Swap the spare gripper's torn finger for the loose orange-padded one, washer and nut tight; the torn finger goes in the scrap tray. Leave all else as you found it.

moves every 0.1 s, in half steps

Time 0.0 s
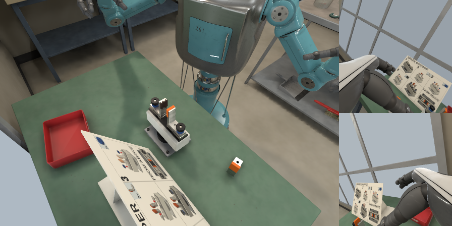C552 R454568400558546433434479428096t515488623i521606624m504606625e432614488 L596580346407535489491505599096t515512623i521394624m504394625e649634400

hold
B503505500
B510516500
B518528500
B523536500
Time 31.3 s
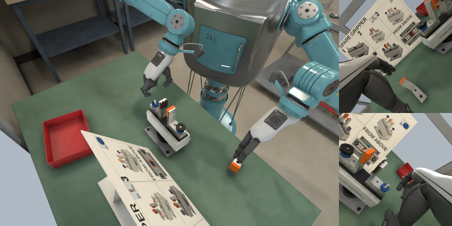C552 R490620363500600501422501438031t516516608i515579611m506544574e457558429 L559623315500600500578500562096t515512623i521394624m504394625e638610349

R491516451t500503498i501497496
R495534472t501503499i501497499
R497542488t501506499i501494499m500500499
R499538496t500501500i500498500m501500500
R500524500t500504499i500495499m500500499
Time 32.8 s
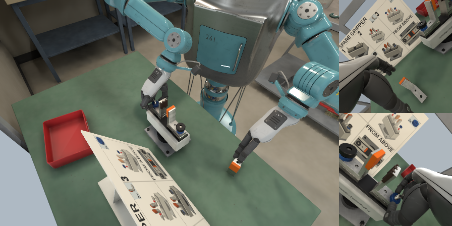C552 R489629356500600500422500438012t517527607i518564608m506544575e460564424 L559623315500600500578500562096t515512623i521394624m504394625e638610349

Rt500503500i500501500
Rt500500499i500498499m500500499
Rt500502498i501495497m500500497
Rt500505497i501492496
Rm500500497
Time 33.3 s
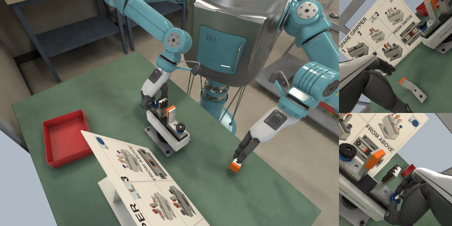C552 R489629356500600500422500438010t517529606i518563607m506544572e460564424 L559623315500600500578500562096t515512623i521394624m504394625e638610349

Rt500506498i501492497m500500497
Rt501506498m500500497
Rt500505498i501493497m500500497
Rt500503499i501494498m500500497
R500498500m500500497
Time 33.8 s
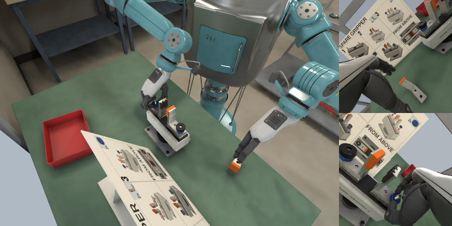C552 R489628356500600500422500438010t517529606i518564608m506544568e460564424 L559623315500600500578500562096t515512623i521394624m504394625e638610349

R500486500m500500497
R500472500t500503498m500500497
R500466500
R500470500i501493497m500501498
R500482500t500504498
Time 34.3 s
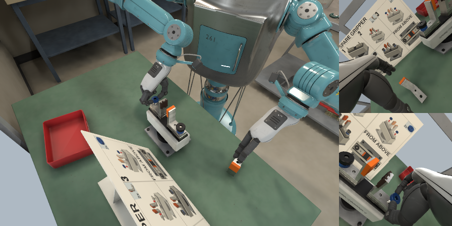C552 R489622356500600500422500438010t518529606i518564608m506544563e460561425 L559623315500600500578500562096t515512623i521394624m504394625e638610349

R500494500
hold
hold
R475496513
R449496524
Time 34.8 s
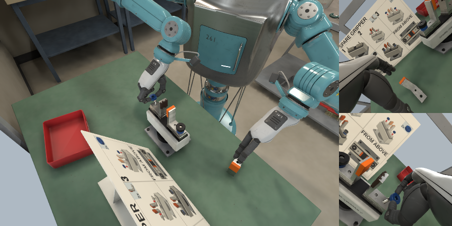C552 R485621358500600500422500438010t518529606i518564608m506545563e458560427 L559623315500600500578500562096t515512623i521394624m504394625e638610349

R432514533
R432542533
R452570523
R475590513
R491598505i501492496
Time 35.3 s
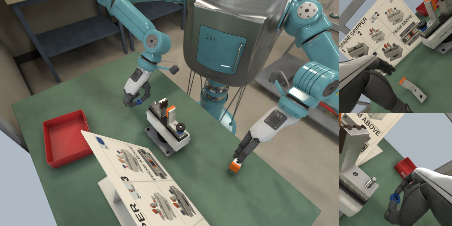C552 R473637364500600500422500438010t518529606i518563608m506545563e449568435 L559623315500600500578500562096t515512623i521394624m504394625e638610349

R498594501
R502578499e504536484
R500562500
R500546500
R500536500
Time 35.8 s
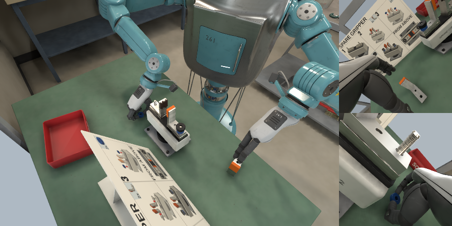C552 R473655364500600500422500438010t518529607i518563608m506545563e450577432 L559623315500600500578500562096t515512623i521394624m504394625e638610348

R500522500
hold
hold
hold
Rt500502499i501496498
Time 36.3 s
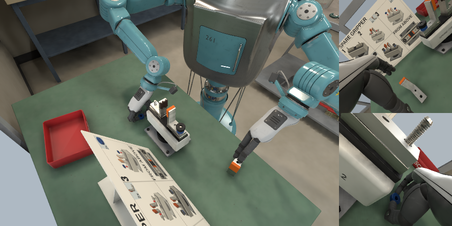C552 R473657364500600500422500438010t518529607i518563608m506545563e450579431 L559623315500600500578500562096t515512623i521394624m504394625e638610348

Rt500499500i500499500
Ri500501500
Rt500498500i500502500
Rt500498500i500503500
Rt500497500i500503500
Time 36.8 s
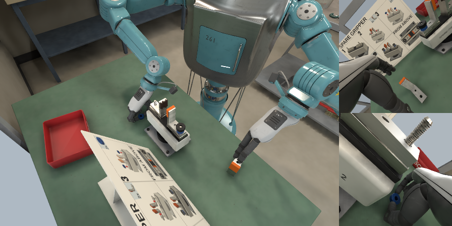C552 R473657364500600500422500438014t518527607i518566608m506545563e450579431 L559623315500600500578500562096t515512623i521394624m504394625e638610348

Rt499492501i499508499m500499504
Ri499508499m500498507
Rt499495499m500498507
Rm500500506
Rm500501505
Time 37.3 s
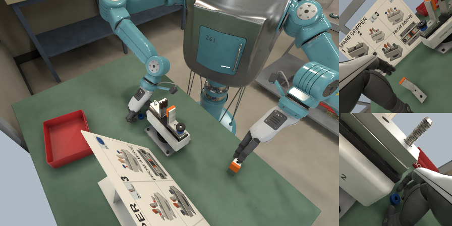C552 R473657364500600500422500438025t516519606i517575607m506543572e450579431 L559623315500600500578500562096t515512623i521394624m504394625e638610348

hold
R500482500
R502452499
R504420499
R506402498
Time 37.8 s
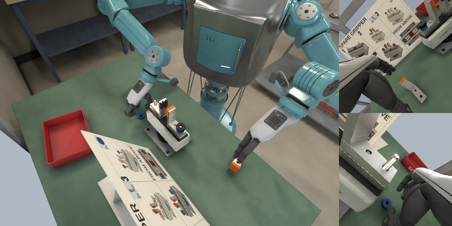C552 R473644363500600500422500438026t516519606i517575607m506544574e449574433 L559623315500600500578500562096t515512623i521394624m504394625e638610348

R509392494
R515392488500500500500
R526396481491502496500
R538406473478502489500
R549422466469502486500e511470501
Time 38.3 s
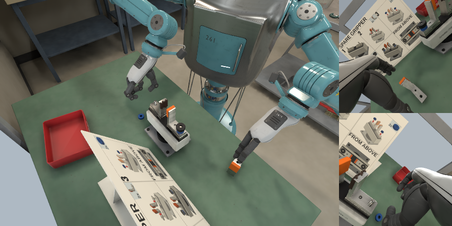C552 R480617358505599489421497439026t516519606i517575607m506544574e451561435 L559623315500600500578500562096t515512623i521394624m504394625e638610348

R557442459467502484500
R559462459467502484500
R554478462467500484500
R542496470474500488500
R531516477486500494500
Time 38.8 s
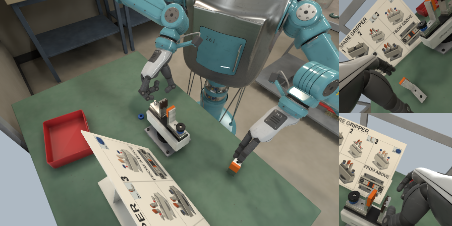C552 R494610348516592463420491441026t516519606i517575607m506544574e454561431 L559623315500600500578500562096t515512623i521394624m504394625e638611348

R521530484
R509540494498500499500
R500534500
hold
hold
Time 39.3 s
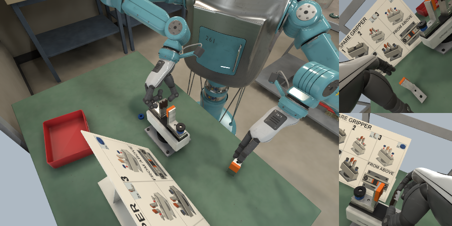C552 R496617346517591462420491441026t516519606i517575607m506544574e455565428 L559623315500600500578500562096t515512623i521394624m504394625e638611348

hold
R500502500t500504500i500495500
hold
Ri501495500
Ri501495500
Rt501501500i501495500
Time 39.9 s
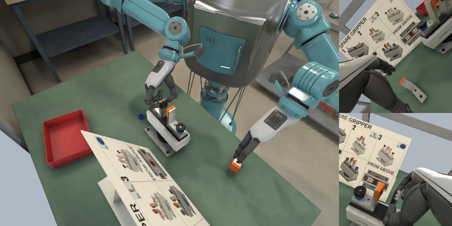C552 R496617346517591462420491441018t516523606i517568608m506544574e455565428 L559623315500600500578500562096t515512623i521394624m504394625e638611348

Rt501503500i500495500
Rt500504500i500495500
Rt500504500i500498500
Rt500502500i500497499
Rt501508497i502491495m500500498
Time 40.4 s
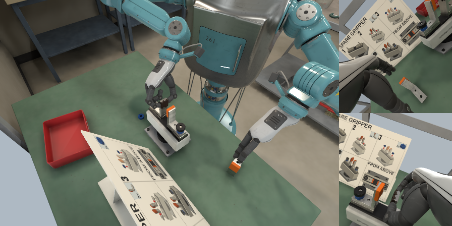C552 R496617346517591462420491441014t517526607i517565608m506544574e455565428 L559623315500600500578500562096t515512623i521394624m504394625e638611348

Rt501515494i503485492m500500497
Rt501516493i503483491m500500497
Rt501518492i503482490m500500497
R500500500m500500497
Rm500500497
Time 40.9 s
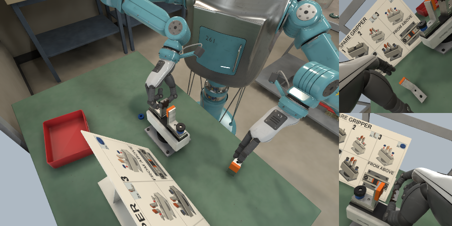C552 R496617347518591462419491441012t518526607i527563608m506544569e455565428 L559623315500600500578500562096t515512623i521394624m504394625e638611348

Rm500500497
R497492497
R496478495t501519491m500500497
R496464495
R497458497t502519489i492484490m500500497
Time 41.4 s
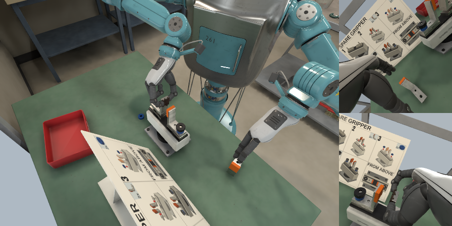C552 R496614347518591463419492442012t518526608i530562608m506544565e455563429 L559623315500600500578500562096t515512623i521394624m504394625e638611348

R497460497
R499468498t501509496i499493499m500501498
R502476499t501508498
Rt499496505i499502506m500499511
Rt499498503i499500504m500499512
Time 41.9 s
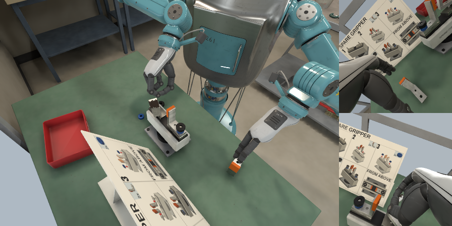C552 R496607346517591462419491441000t518539604i520551605m506544565e455560430 L559623315500600500578500562096t515512623i521394624m504394625e638611348

Rt499501502
Rt500504501
Rt500496500i499509500
Rt500489500i499514500
Rt499484501i498518500
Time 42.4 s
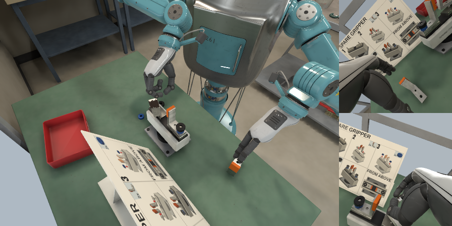C552 R496607346517591462420491441002t518535606i518560608m506544574e455560430 L559623315500600500578500562096t515512623i521394624m504394625e638611348

Rt499486500i498514499
Rt499491500i499508499
hold
hold
hold
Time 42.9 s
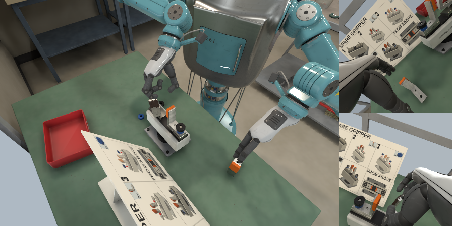C552 R496607346517591462420491441023t517520607i517573607m506544574e455560430 L559623315500600500578500562096t515512623i521394624m504394625e638611348

R498498501504504499500
R495496505512510497500
R491494511518518497500
R489492513522522496500
R489494513524524496500
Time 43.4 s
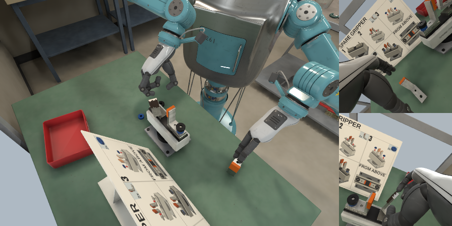C552 R494606349516595472412501452024t517520607i517573607m506544574e458558428 L559623315500600500578500562096t515512623i521394624m504394625e638611348

R489496511526526495500
R491498511526526495500
R491500511526524495500
R489508513522522496500
R488524516518518497500
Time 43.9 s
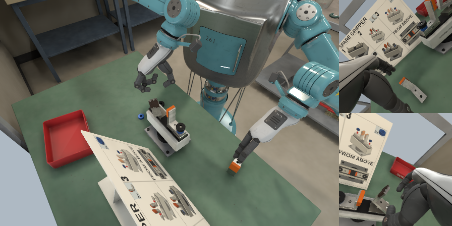C552 R491607353516598490404513474024t517520607i517573607m506544574e464556423 L559623315500600500578500562096t515512623i521394624m504394625e638611348

R486548516514512498500
R489574513
R494582508
R495570505
R497554503
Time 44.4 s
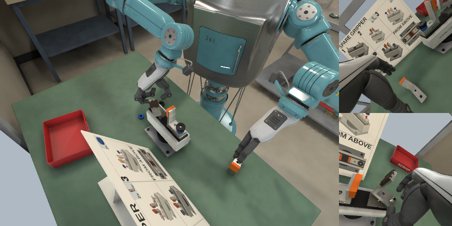C552 R489625356516599494403514479024t517520607i517573607m506544574e462564422 L559623315500600500578500562096t515512623i521394624m504394625e638611348

R498544501
R500530500
R500514500
hold
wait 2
Rt500505500i500496501
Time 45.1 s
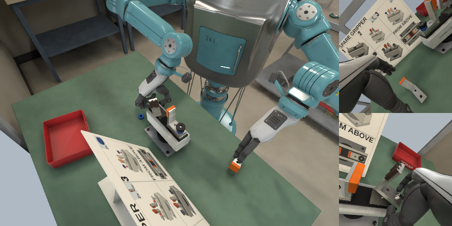C552 R489630356516599494403514478024t517520607i517573607m506544574e461568421 L559623315500600500578500562096t515512623i521394624m504394625e638611348

hold
Ri501495500
Rt501502500i501495500
Rt501502500i501495500
Ri500495500
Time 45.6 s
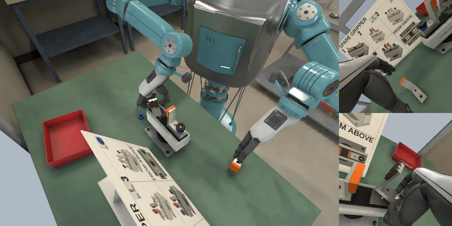C552 R489630356516599494403514478014t517526607i518566608m506544574e461568421 L559623315500600500578500562096t515512623i521394624m504394625e638611348

Rt500503500i499500500
R502500499t500501499i500499499
Rt500510495i502489494m500500498
Rt502520490i505478487m500500497
Rt503527485i506473481m500500497
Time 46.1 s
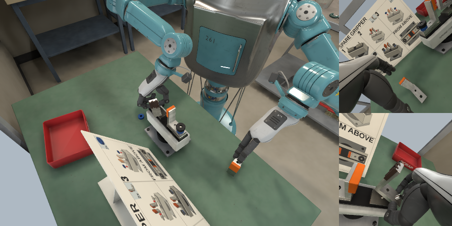C552 R489630356516599494403514479012t517528606i518565607m506544572e461568421 L559623315500600500578500562096t515512623i521394624m504394625e638611348

Rm500500497
Rt503529483i506472481m500500497
Rm500500497
R502498499501502504500m500500497
R502494499506502513500
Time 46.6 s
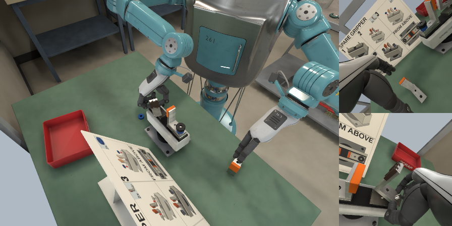C552 R489630356514599495403513479011t517529607i518565608m507544567e462567421 L559623315500600500578500562096t515512623i521394624m504394625e638611348

R502492499508500521500i506471479m500500497
R502492499508500523500
R502484499507500517500m500500497
R500472500
R500464500501500502500
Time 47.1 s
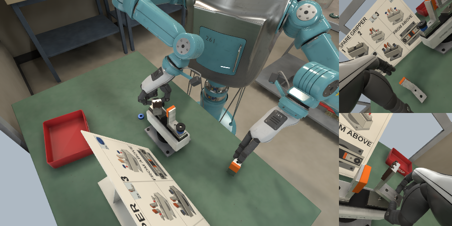C552 R489625356500600501402501480011t517529607i518565608m507544564e468564417 L559623315500600500578500562096t515512623i521394624m504394625e638611348

R500462500m500501499
R500472500
R500486500
hold
hold
hold
